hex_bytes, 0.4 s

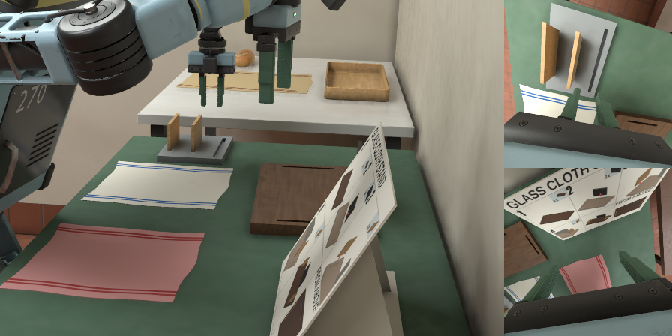R 41 236 1212, 0 100 0, -24 0 -97, 110. L -88 437 2032, 0 100 -1, 100 -1 -9, 30. Base. Camera 579, 1 29 96, 100 -3 0

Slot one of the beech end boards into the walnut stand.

8008008008008008000009C060992F7FB7FB81CBB3800800800
